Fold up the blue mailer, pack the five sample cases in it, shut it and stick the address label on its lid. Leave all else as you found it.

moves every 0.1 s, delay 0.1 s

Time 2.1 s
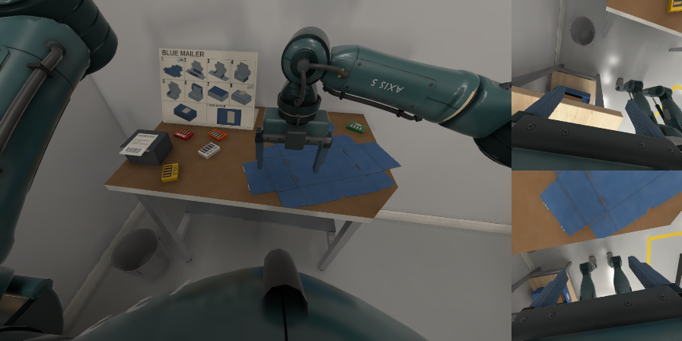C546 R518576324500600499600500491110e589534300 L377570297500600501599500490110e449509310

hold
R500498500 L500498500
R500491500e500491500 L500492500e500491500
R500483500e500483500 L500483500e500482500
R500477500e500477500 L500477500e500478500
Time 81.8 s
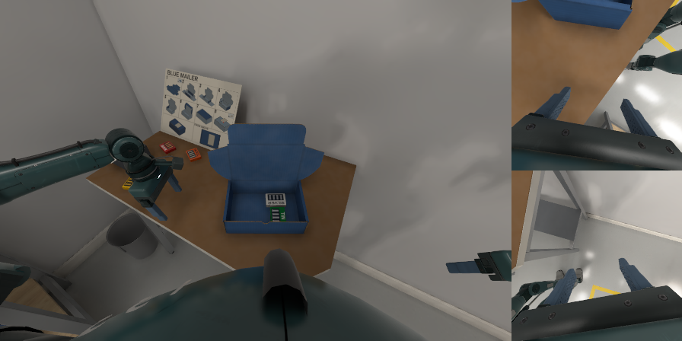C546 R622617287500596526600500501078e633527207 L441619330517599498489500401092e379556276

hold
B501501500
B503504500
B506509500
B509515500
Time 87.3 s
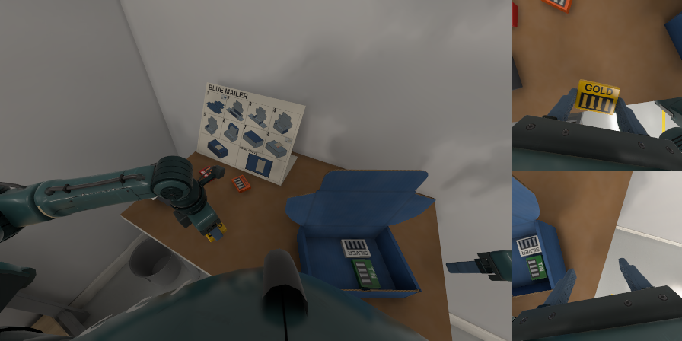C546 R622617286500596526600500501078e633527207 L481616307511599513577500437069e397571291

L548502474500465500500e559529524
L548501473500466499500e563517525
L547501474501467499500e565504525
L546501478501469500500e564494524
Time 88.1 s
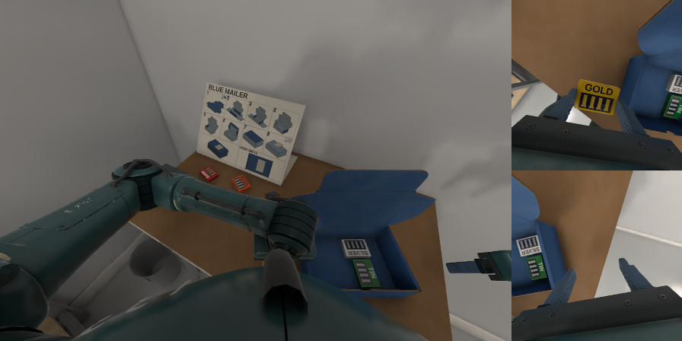C546 R622617286500596526600500501078e633527207 L522617291499598517600501500069e452570310

L568500497e563493489
L568499498e560496482
L563499498e555494479
L540501499
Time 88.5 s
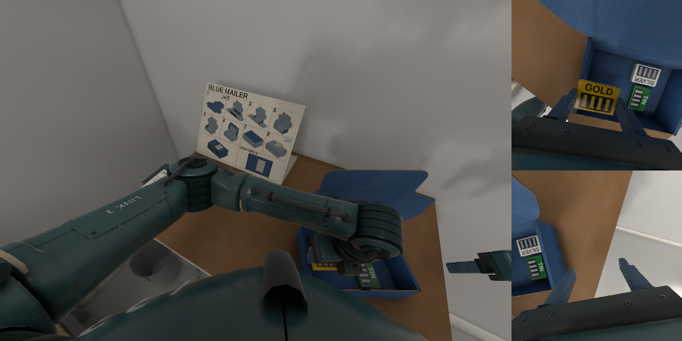C546 R622617286500596526600500501078e633527207 L551617290499599517600501500069e479567303

L514502500
hold
hold
L500500500500500500500
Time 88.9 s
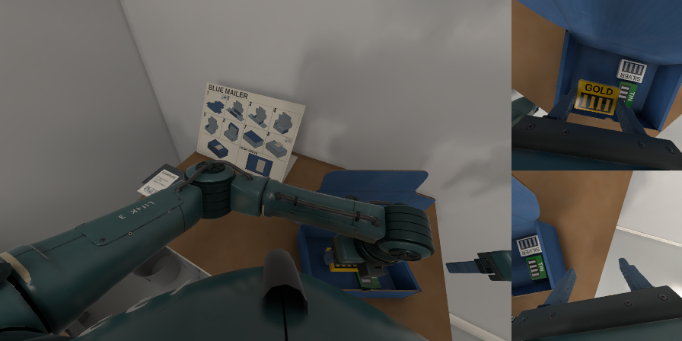C546 R622617286500596526600500501078e633527207 L554618290500599517600500500069e481567302

hold
L500504501
L499523503
L499543504500501500500
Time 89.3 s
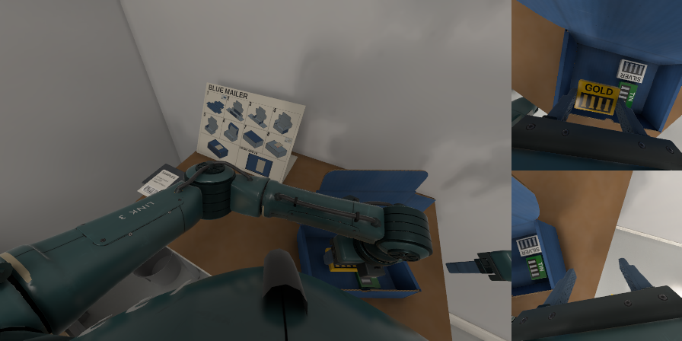C546 R622617287500596526600500501078e633527207 L554622290500599517600500500069e481568302

L499551503
L499546501e500516491
L499530500
L500515500500500500510
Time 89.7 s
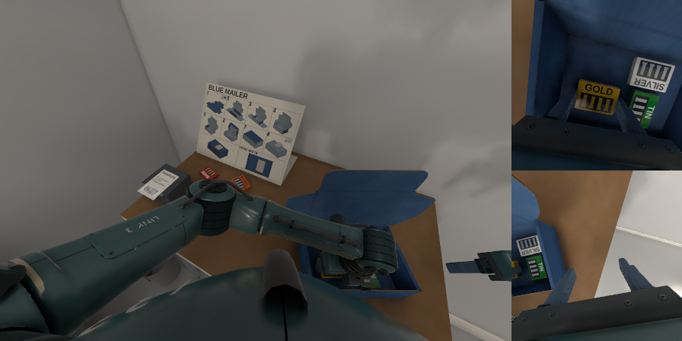C546 R622617287500596526600500501078e633527207 L554640291500599517600500499069e480576298

L500505500500500500509
hold
hold
hold
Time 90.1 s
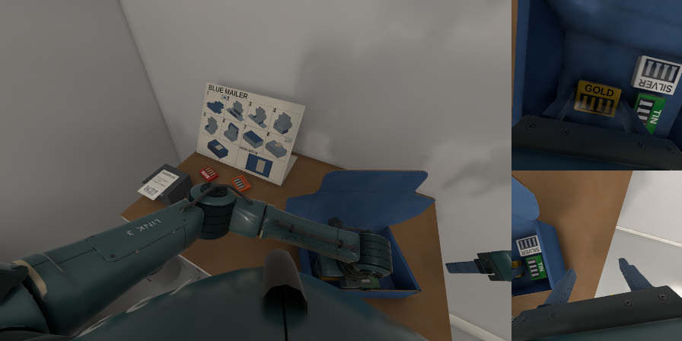C546 R622617286500596526600500501078e633527207 L554642291500599517600500499078e480576298

hold
hold
hold
L500499500
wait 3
L500475499
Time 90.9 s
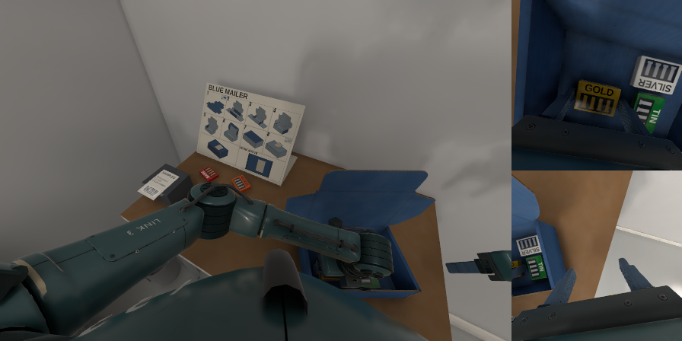C546 R622617287500596526600500501078e633527207 L554641291500599517600500499078e480576298

L499450498500500500514
L492442498
L480448498501500500500e486479518
L460465503502500500500
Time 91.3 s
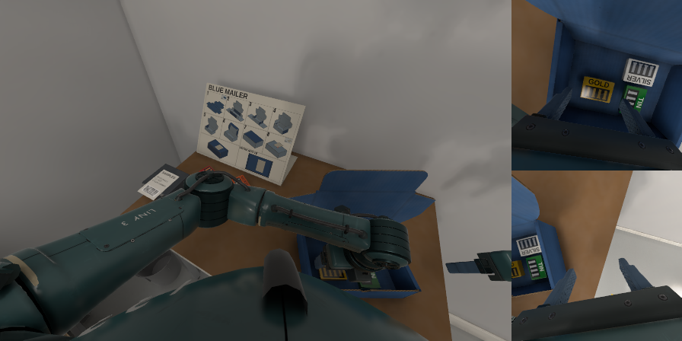C546 R622617287500596526600500501078e633527207 L551622290501598517600500499092e477568304

L442484508502500501500
L432496507
L431501503e436501513
L431504502499500501500e433499507
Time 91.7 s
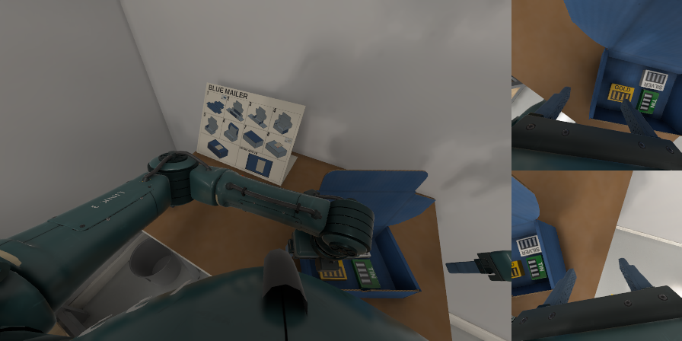C546 R622617286500596526600500501078e633527207 L527616292501598520600499499092e453568311

L433505507498500501500e430497501
L441505522e430492496
L451505539498501501500e437485493
L469504547499511501500
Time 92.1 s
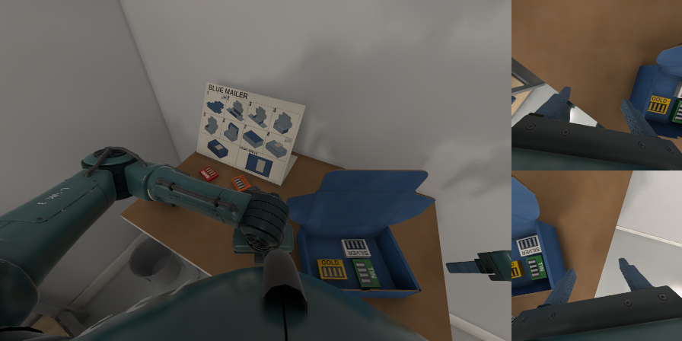C546 R622617287500596526600500501078e633527207 L501617299501598518600500498092e424564309

L485502550500522500500
L493501556500527500500
L494502564500528500500
L494502567500529500500
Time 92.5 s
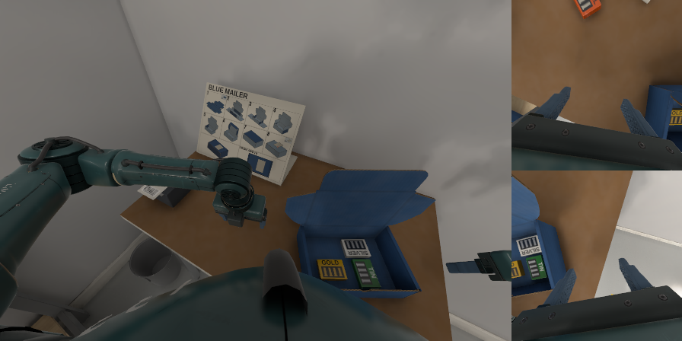C546 R622617287500596526600500501078e633527207 L494618322506598516595500467092e415558308

L494502567500529500500
L494502566500529500500e512492507
L494502566500529500500e519493509
L495502563501528500500
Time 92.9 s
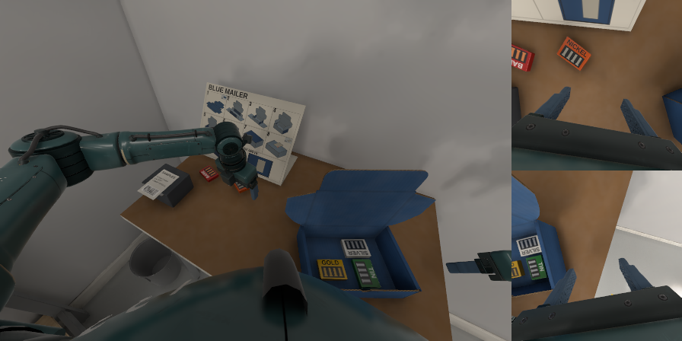C546 R622617287500596526600500501078e633527207 L491619351512599512573500431092e419554310

L495502558501526500500
L497502539500518500500
L499503516
L500503502501502500500
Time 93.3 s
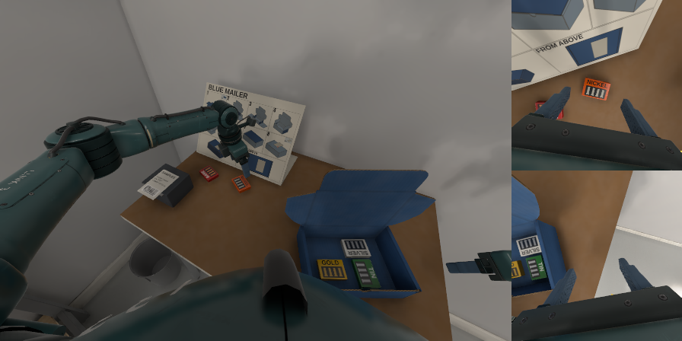C546 R622617286500596526600500501078e633526207 L489620372515599507548499412092e429555313

L500502500
hold
hold
L501500499
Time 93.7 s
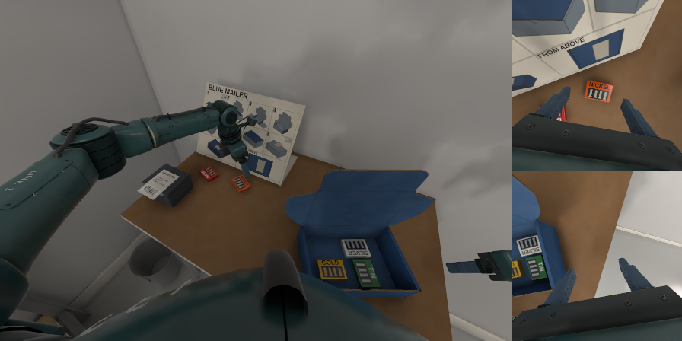C546 R622617286500596526600500501078e633526207 L489621372515598508547500412092e429555313

hold
L500506498
L499523494500499500500
L498539491500498500500
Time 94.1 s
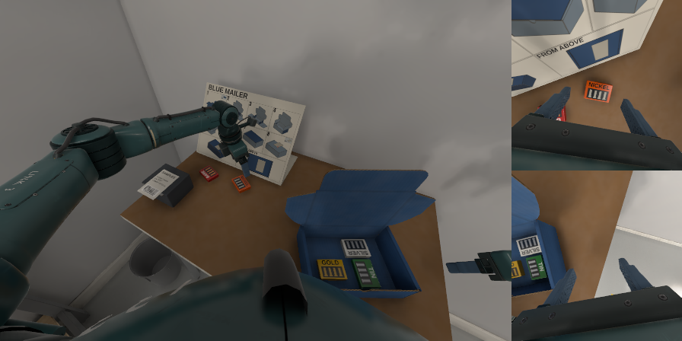C546 R622617287500596526600500501078e633527207 L490623371516598509547500412092e429557313

L498545493
L500539496500500500468e509516497
L500525498
L500512500
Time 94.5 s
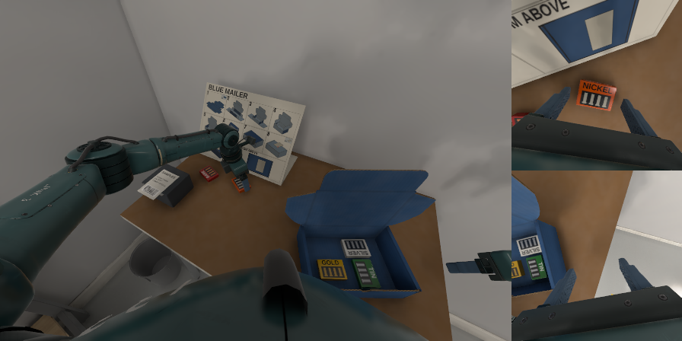C546 R622617286500596526600500501078e633527207 L489641369515598508549500413079e431565311

hold
L500501500
hold
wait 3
L500476496
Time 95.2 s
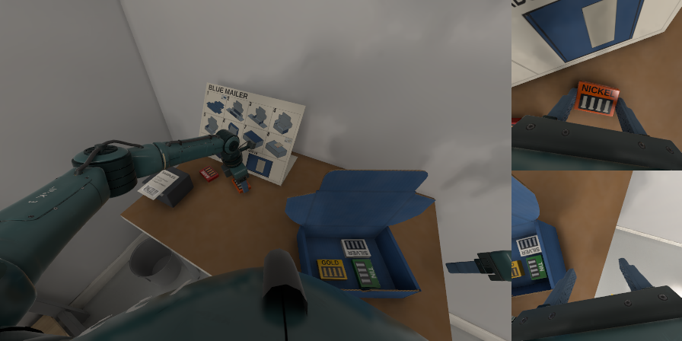C546 R622617287500596526600500501078e633527207 L489641369515598509549500413069e431565311

L501452490500499500500
L502445480500497500500
L503458468499493500500e474478498
L504475458499483500500
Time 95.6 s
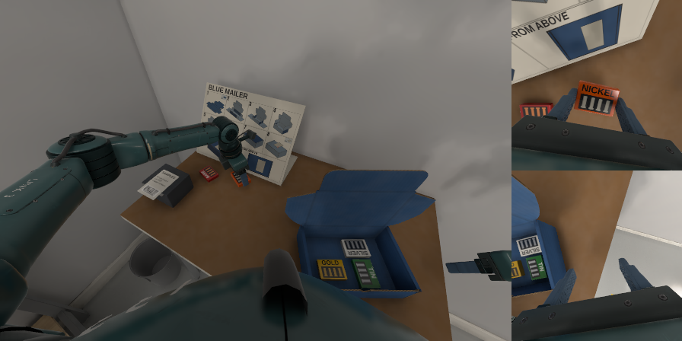C546 R622617287500596526600500501078e633527207 L490624362515598510551501414069e421556311

L505489450500474500500
L506496442500470500500
L507497437499469500500
L507497435499470500500e498504498
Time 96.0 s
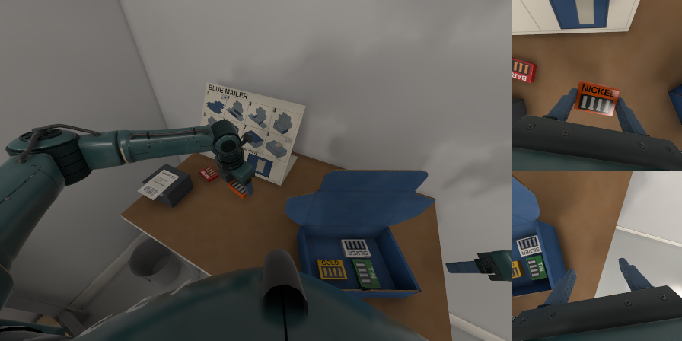C546 R622617287500596526600500501078e633527207 L492619340511598515580500439069e414556308

L507497435500470500500
L506498438500469500500
L507498442500470500500
L513497447500478501500
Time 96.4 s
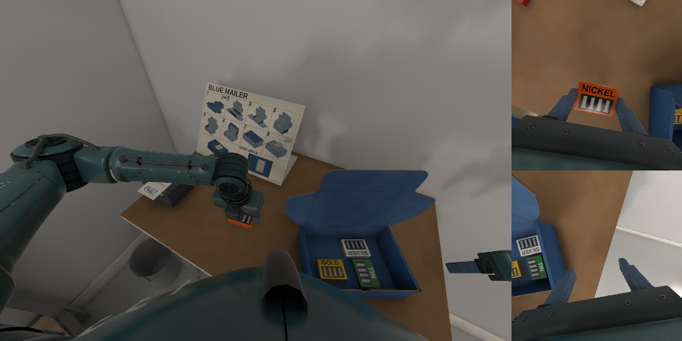C546 R622617287500596526600500501078e633527207 L494618313504598518598500481069e418561308

L523497453499486500500
L539498463499493500500e553513508
L553498476e564508507
L561498493e565503503
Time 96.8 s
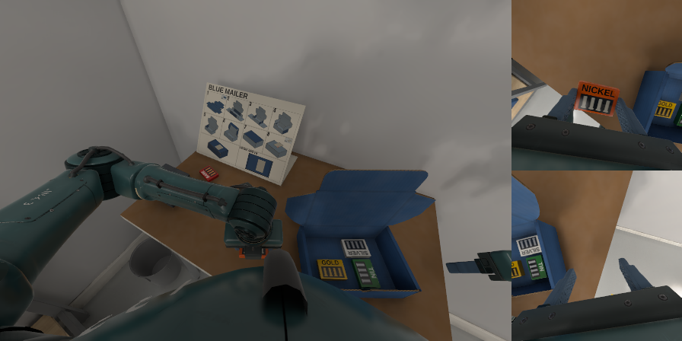C546 R622617286500596526600500501078e633527207 L511617294500598518600500499069e440567311

L563499508e559500498
L564500516e555496495
L564500518
L564500519
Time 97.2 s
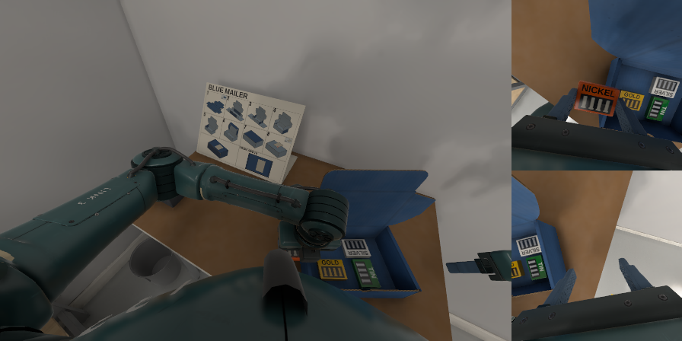C546 R622617286500596526600500501078e633527207 L534617298499599517600501499069e465566309

L560500518
L537500512
L513501505
hold
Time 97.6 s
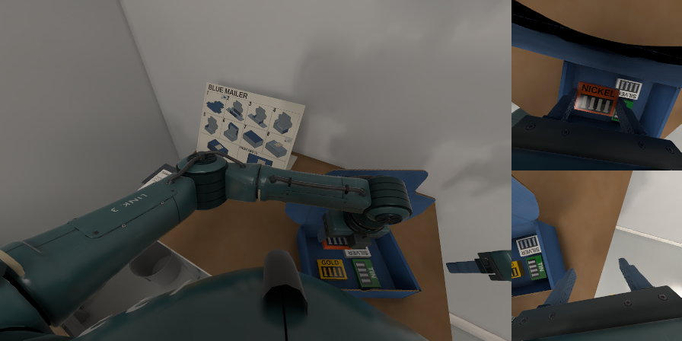C546 R622617287500596526600500501078e633526207 L554617303500599517600500499069e479564304

hold
hold
hold
L497523504
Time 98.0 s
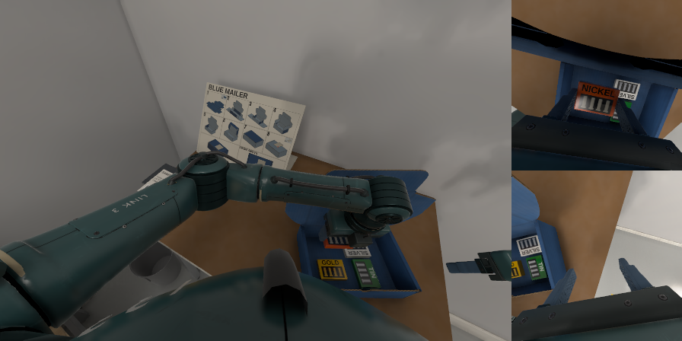C546 R622617287500596526600500501078e633526207 L554617303500598517600500499069e479564305

L495545507e495517495
L495553505e497519493
L498546502
L499531500
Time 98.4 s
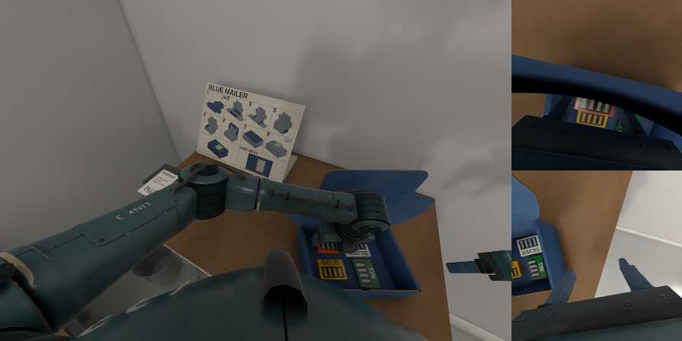C546 R622617286500596526600500501078e633527207 L553635305500599517600500499069e478572301

L500515499500500500510
L500504500500500500509
hold
hold
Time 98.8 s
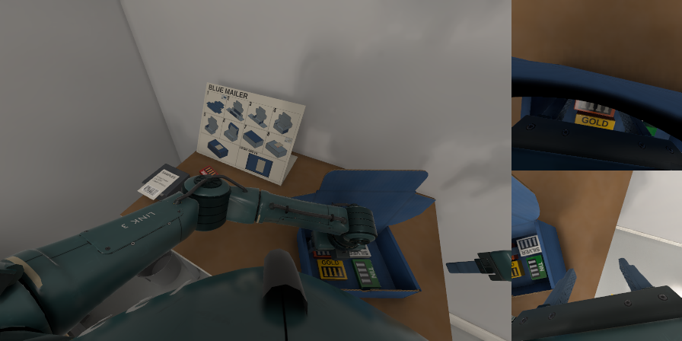C546 R622617286500596526600500501078e633527207 L553641305500599517600500499078e478574300

L500500500
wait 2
L500475499
L499450497500500500514
L492441493e491475516
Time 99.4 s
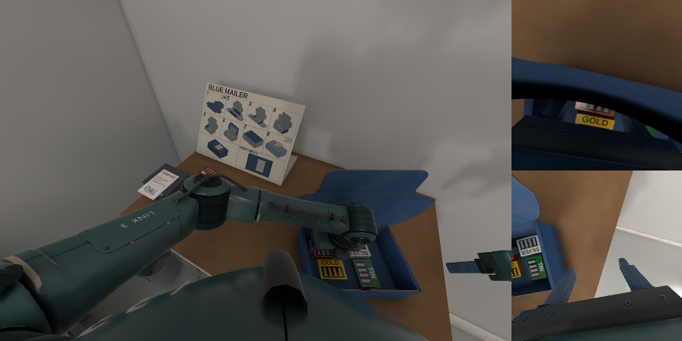C546 R622617286500596526600500501078e633526207 L553634305500598517600500499078e477570303

L481447487501500500500
L462465481502500500500
L445484477502500500500
L435496478e449504512
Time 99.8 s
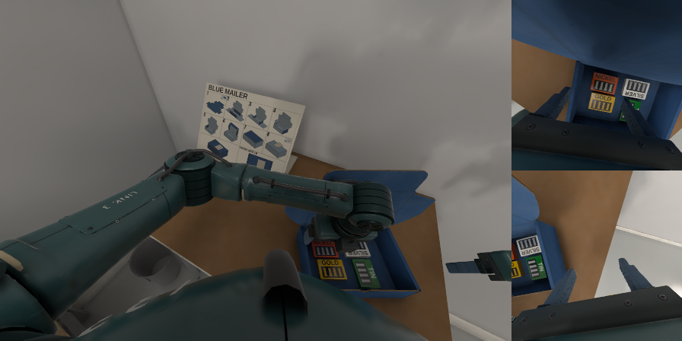C546 R622617287500596526600500501078e633527207 L541616299501598520600499498092e464566309

L433501483e445503509
L432503493498500501500e438503504
L434504505497501501500e432498500
L445504525498507501500e434488497
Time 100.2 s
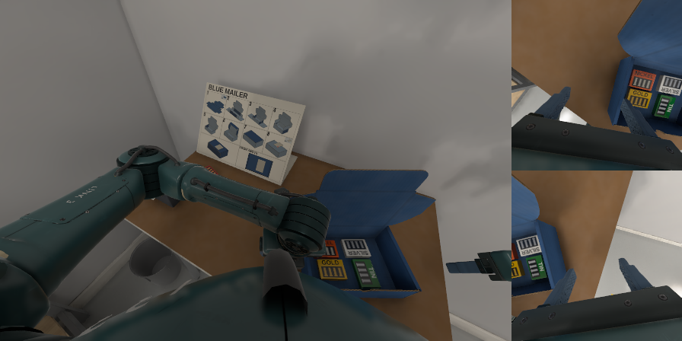C546 R622617287500596526600500501078e633527207 L513616294501598519600499498092e438566311

L457503543499513501500
L464501554499516501500
L466501558499516501500
L467500560500515501500
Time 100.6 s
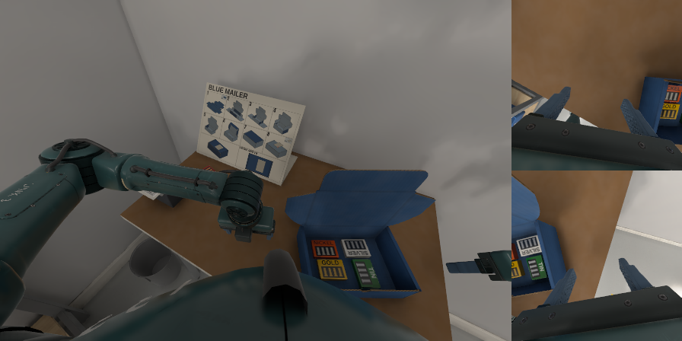C546 R622617287500596526600500501078e633527207 L495617313504598517598500479092e415559308

L467500560500515500500
L467501559500516500500e478488491
L466501559500516500500e485488494
L466500559501516500500
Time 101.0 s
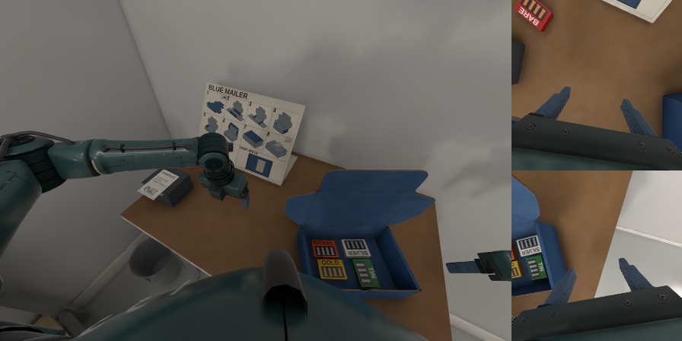C546 R622617287500596526600500501078e633526207 L481618338508599515590500457092e405553304

L467501558501516500500
L467501558500516500500
L467501558500515500500
L469500556501515500500
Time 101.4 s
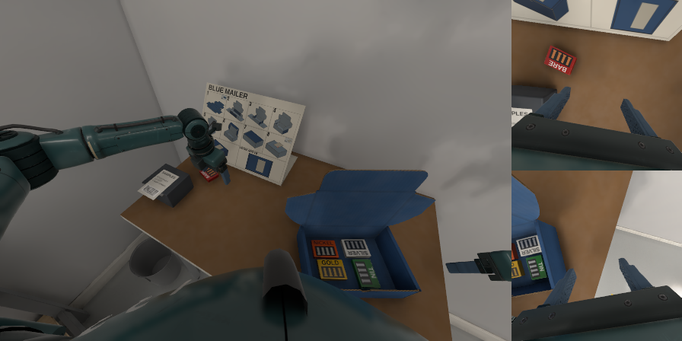C546 R622617287500596526600500501078e633527207 L466618364511599513578499438092e407553305

L471501552501514500500
L481502535501510501500
L493503514
L500502502
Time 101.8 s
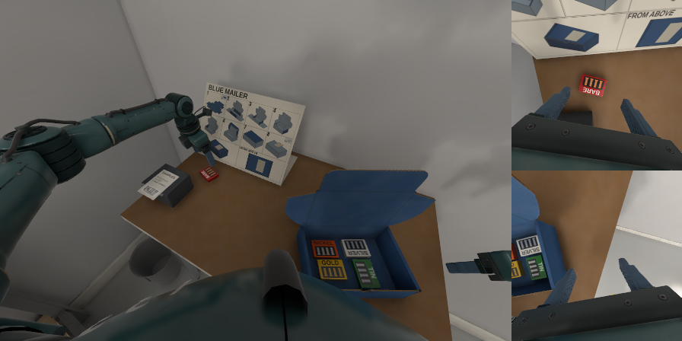C546 R622617286500596526600500501078e633527207 L456618382513598511567500426092e414554309

L501501499500500500500
hold
hold
hold
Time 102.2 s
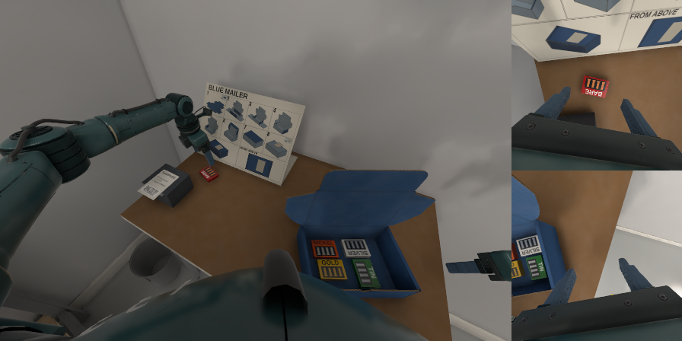C546 R622617286500596526600500501078e633527207 L456619382513598511567500426092e414554309

hold
L500522501
L500543501e512517501
L500551500
L500544500501500500468
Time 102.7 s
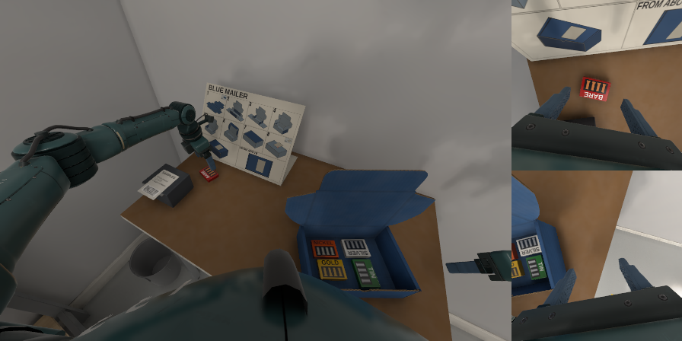C546 R622617286500596526600500501078e633527207 L456630382513598511567500425092e419560309

L500530500
L499515500
L500505500
hold
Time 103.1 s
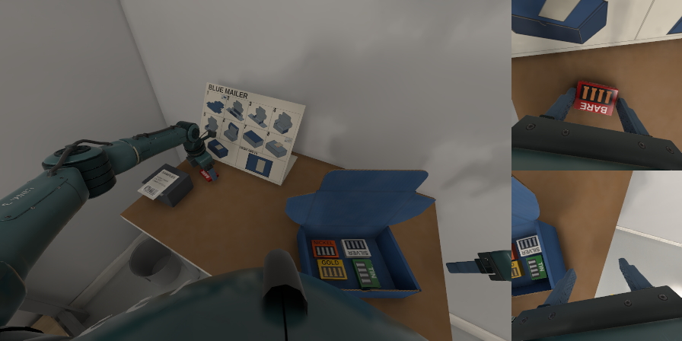C546 R622617287500596526600500501078e633526207 L456641383513598512567500426070e422564309

hold
L500476500
L501450499
L504437493e475468500
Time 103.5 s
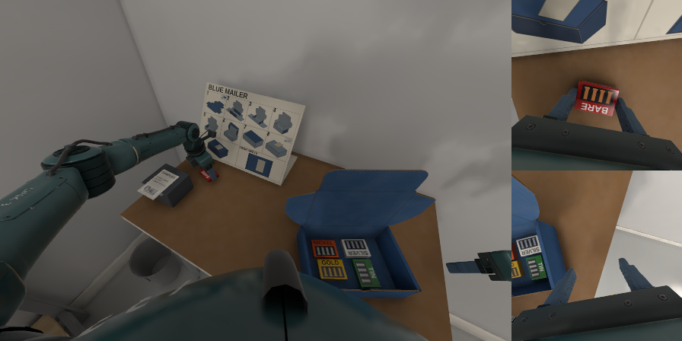C546 R622617286500596526600500501078e633526207 L456634382513598512567500426069e418559308

L510445483499498500500e476471496
L519465467499492500500e475481492
L527486452499485500500
L531498443499483500500
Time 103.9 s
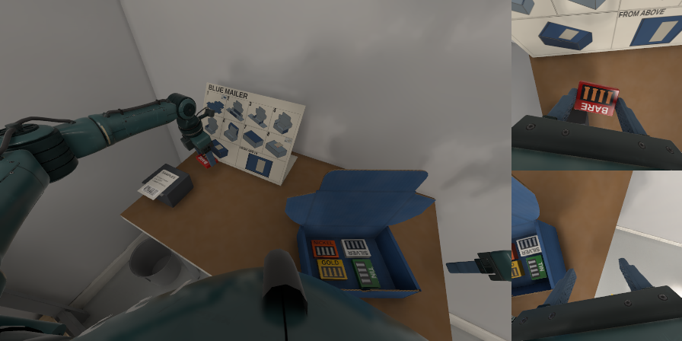C546 R622617286500596526600500501078e633527207 L462616372512598513573500431069e407551305

L533500441500484500500
L533501441500485500500
L533502440499484500500e503503501
L534502440499484500500e509503505
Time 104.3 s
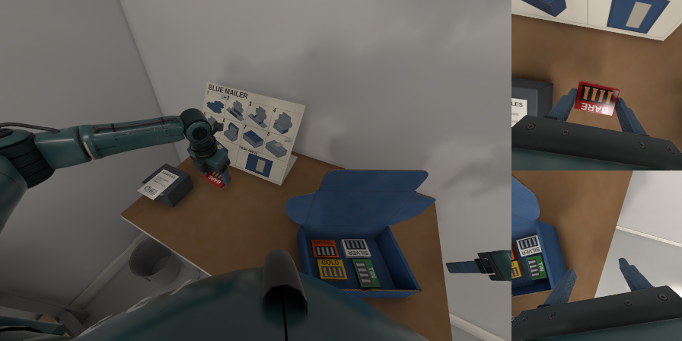C546 R622617287500596526600500501078e633526207 L475616347508598516587501450069e404552304

L534501440500485500500
L533501441500485500500
L533501441500485499500
L534501441499485499500
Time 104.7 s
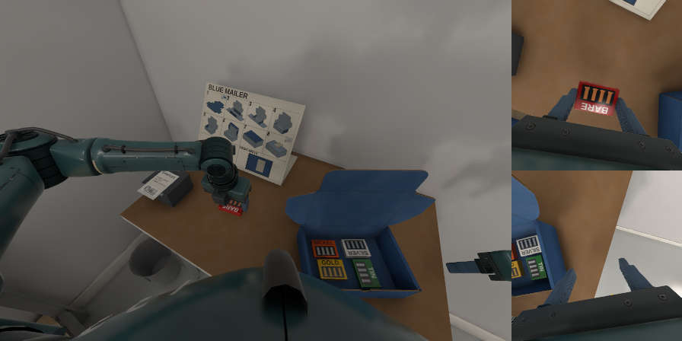C546 R622617287500596526600500501078e633526207 L490616321505598518596501472069e413557308

L534501442499484500500
L538501446500485500500e556518510
L544501453500487500500e564516507
L554501472500491500500e567511503
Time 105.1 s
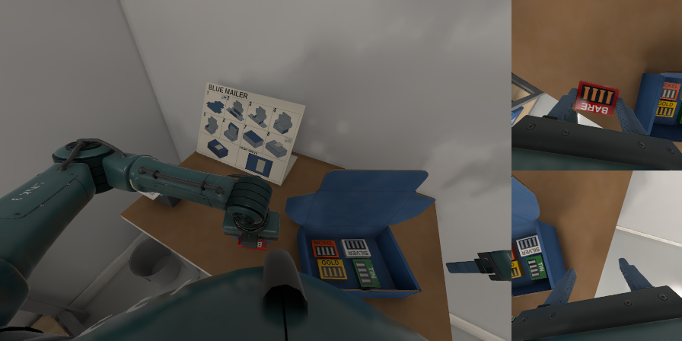C546 R622617287500596526600500501078e633527207 L506617297501598518600500493069e437565312

L562501492
L567500504
L568500508
L568500508
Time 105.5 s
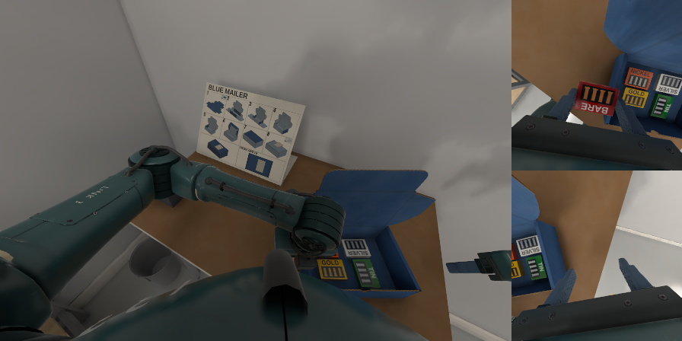C546 R622617286500596526600500501078e633527207 L532617294499598517600501499069e464566309

L564500508e553492482
L540500506
L514501504
hold
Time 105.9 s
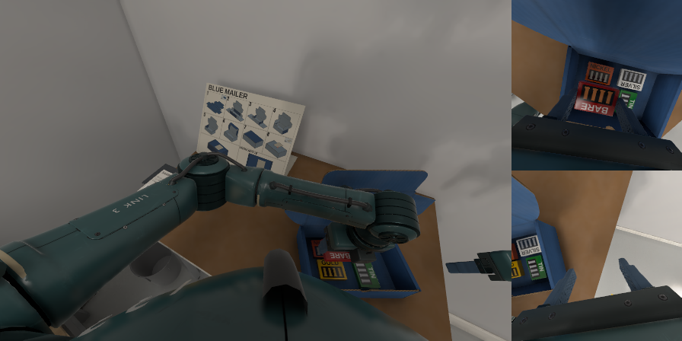C546 R622618287500596526600500501078e633527208 L553617296499598518600501499069e479564304

hold
hold
L500500500
L500503501
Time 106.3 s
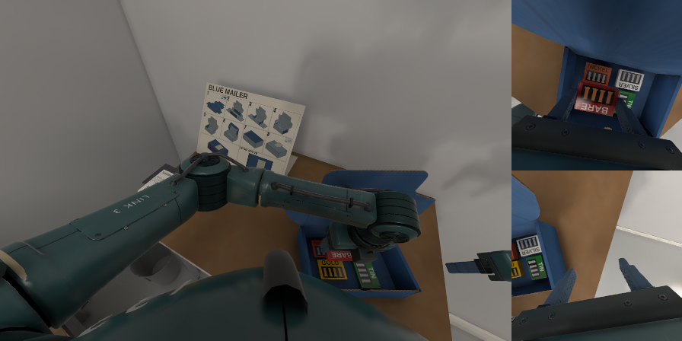C546 R622618287500596526600500501078e633527207 L554618296500598518600500499069e479564304

L499519504
L499535506
L499542505
L500539502
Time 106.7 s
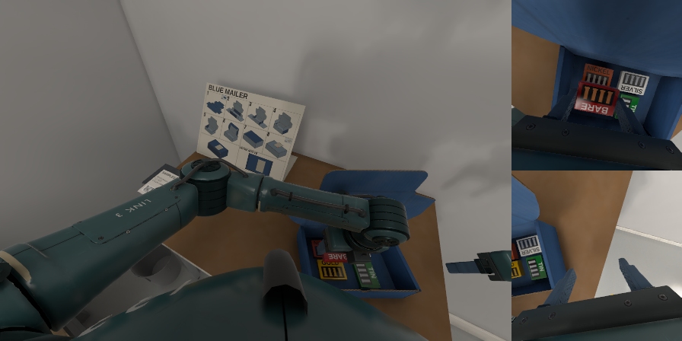C546 R622617286500596526600500501078e633527207 L553628298500598518600500499069e479570302

L500527500
L500513500500501500510
L500504500500500500509
hold
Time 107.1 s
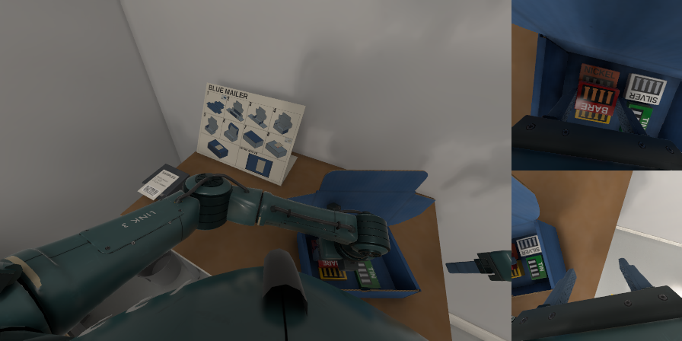C546 R622617287500596526600500501078e633527207 L554637298500598518600500498078e479573300

L500500500500500500500
Le501496502
hold
hold
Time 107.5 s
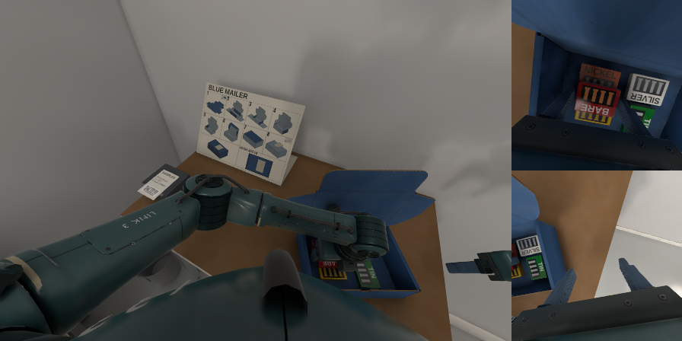C546 R622617286500596526600500501078e633527207 L553637298500598518600500499078e479572301

hold
L502476500
L501454499500499500460
L490450497500499500460
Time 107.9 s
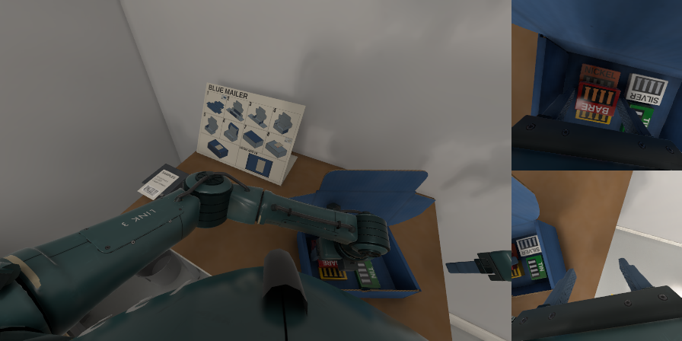C546 R622617286500596526600500501078e633527207 L554631298500598518600500499078e479569302

R496498501500499500460 L475459494501500500460
R475490504498494499460 L457476495503500500467e465490519
R453481508497488498460 L443492497505500500500
R443477510496486497467 L436499498506500501500
